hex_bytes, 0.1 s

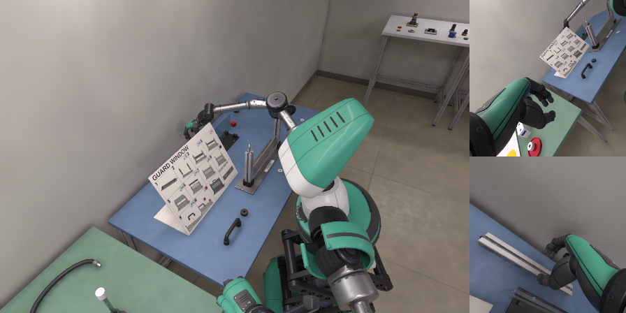R -230 947 1241, 1 100 1, -88 0 47, 45, tips 15 17 125, 24 77 126, 7 77 126, -10 41 66, -22 40 59. L 0 717 302, -14 97 22, 51 26 -82, 16, tips 15 -31 124, 24 -62 125, 6 -62 125, -10 -41 66, -22 -39 60. Base. Camera 1791, -1 65 76, 100 1 0

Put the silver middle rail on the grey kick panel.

7FF7FB81D800800800879800800800800800800800800800800800800800800800800800800800800800D61800800800800800800800800800800800800800800800800800800
